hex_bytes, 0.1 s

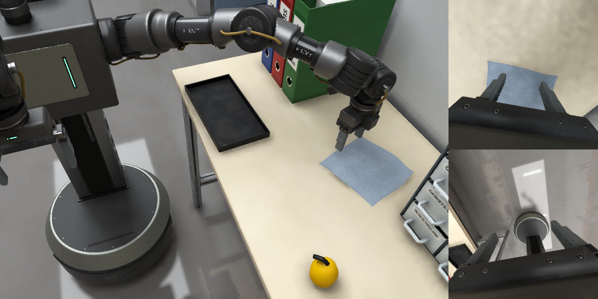R -342 520 414, 0 100 0, -94 0 -34, 110. L 341 716 673, 0 100 1, 79 0 61, 70. Camera 769, 0 75 66, 100 0 0

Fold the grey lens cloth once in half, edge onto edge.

8008008008008008000008018008238008008005D1
